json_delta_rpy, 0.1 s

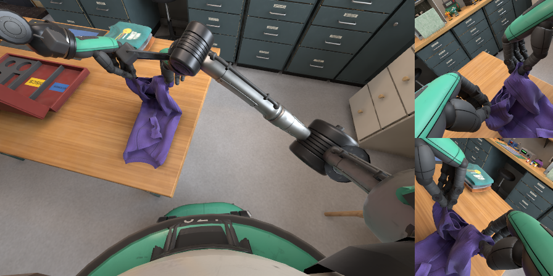R 498 82 138, 7 23 -97, 97 20 12, 0, tips 17 55 118, 21 64 127, 4 50 123, -13 50 122, -28 52 109. L 520 193 151, -2 -25 -97, -80 58 -13, 0, tips 17 -50 121, 20 -57 126, 4 -49 124, -12 -47 122, -28 -49 109. Base. Head -4 54. Camera 132 -5 478, 46 -4 -88, -7 -100 1

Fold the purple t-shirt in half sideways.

{"right": {"position": {"x": -7.6, "y": 1.7, "z": 0.7}, "rotation": {"roll": 0.0, "pitch": -0.4, "yaw": -0.3}}, "left": {"position": {"x": -8.3, "y": 2.0, "z": 1.1}, "rotation": {"roll": 0.1, "pitch": -0.5, "yaw": 0.0}}}
